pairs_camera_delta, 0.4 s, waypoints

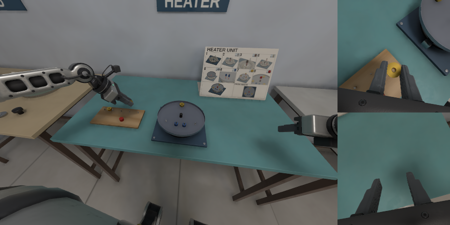R 405 59 370, 13 20 97, 97 16 -16, 45. L -188 -51 538, 50 39 77, 48 61 -63, 23. Base. Head 17 44. Camera 1255, 0 -72 -70

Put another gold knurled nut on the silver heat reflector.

R: position x=+0 y=+0 z=+0 grip=+1 | L: position x=+134 y=+35 z=-49 rotation rx=-0.1 ry=-3.6 rz=-3.9 grip=-23 | base forward=+0 left=+0 turn_left=+0.0
